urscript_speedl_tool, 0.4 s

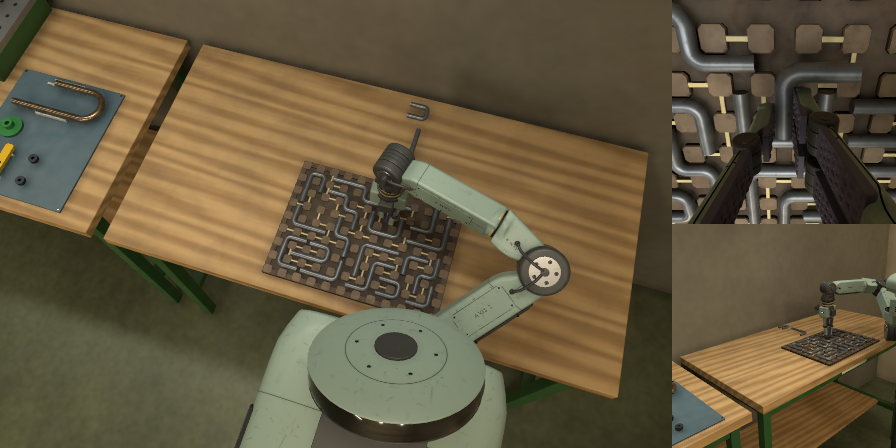R 88 1278 572, 0 100 0, 95 0 -31, 13. Base. Camera 1332, -3 92 39, 100 3 0

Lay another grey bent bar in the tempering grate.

speedl(in_tool([0.001, 0.000, 0.007, 0.00, 0.00, 0.00]), a=5)
rq_move(254)
set_base([0.000, 0.000, 0.000])
